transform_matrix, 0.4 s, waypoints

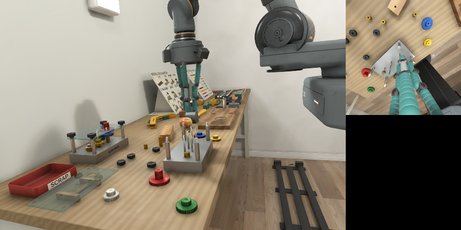R 474 -52 944, 1 0 -100, 4 -100 0, 20. Base. Camera 268 638 1062, 35 -92 -19, -94 -34 -8
matrix: 0.999 0.037 0.009 0.474 0.037 -0.999 -0.002 -0.052 0.009 0.003 -1.000 0.944; gripper: 0.020
base: 0.000 0.000 0.000

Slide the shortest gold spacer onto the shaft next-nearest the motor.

matrix: 0.999 0.037 0.002 0.523 0.037 -0.999 0.001 -0.188 0.002 -0.001 -1.000 0.891; gripper: 0.026
